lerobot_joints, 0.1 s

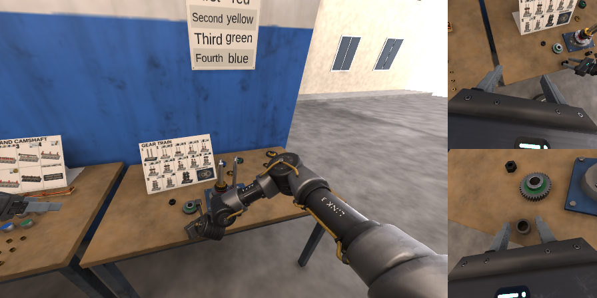R joints 84 7 -121 98 -29 -47 -45, 571 36 825, 62 35 -70, 50 -87 0, 51. L joints 140 77 -121 123 -62 3 -65, 509 412 1116, 59 -26 -77, -40 -92 0, 80. Torso joints 727. Base. Head -11 30. Camera 139 -18 1448, 85 -17 -50, -20 -98 0
{"right_j1.pos": 84.4, "right_j2.pos": 6.5, "right_j3.pos": -120.9, "right_j4.pos": 98.2, "right_j5.pos": -28.9, "right_j6.pos": -46.9, "right_j7.pos": -44.7, "right_grip.pos": 46, "left_j1.pos": 139.7, "left_j2.pos": 76.5, "left_j3.pos": -121.3, "left_j4.pos": 122.7, "left_j5.pos": -61.7, "left_j6.pos": 2.9, "left_j7.pos": -64.8, "left_grip.pos": 73, "t1.pos": 726.8, "forward.pos": 0.0, "left.pos": 0.0, "turn_left.pos": 0.0, "pan.pos": -11.4, "tilt.pos": 29.9}

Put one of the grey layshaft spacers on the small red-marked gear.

{"right_j1.pos": 83.5, "right_j2.pos": 6.3, "right_j3.pos": -121.7, "right_j4.pos": 97.3, "right_j5.pos": -27.1, "right_j6.pos": -47.0, "right_j7.pos": -46.0, "right_grip.pos": 46, "left_j1.pos": 139.7, "left_j2.pos": 76.5, "left_j3.pos": -121.3, "left_j4.pos": 122.7, "left_j5.pos": -61.7, "left_j6.pos": 2.9, "left_j7.pos": -64.8, "left_grip.pos": 73, "t1.pos": 726.9, "forward.pos": 0.0, "left.pos": 0.0, "turn_left.pos": 0.0, "pan.pos": -11.4, "tilt.pos": 29.9}
